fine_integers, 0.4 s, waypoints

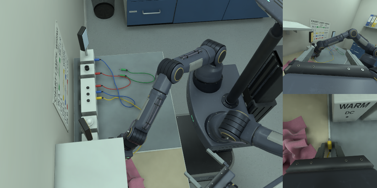R 582 199 15, 42 2 -91, 4 -100 0, 32. L 285 370 334, 58 -81 -7, -80 -58 12, 110. Base. Camera 570 619 1348, -10 -48 -87, -99 13 4
58198,19881,1507,-30608,-597,-6670,3224,28513,37014,33392,17347,-7613,15186,11000,0,0,0

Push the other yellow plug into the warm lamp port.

58224,19850,1408,-30623,-578,-6659,17,28527,37007,33395,17350,-7629,15193,11000,-4,1,1
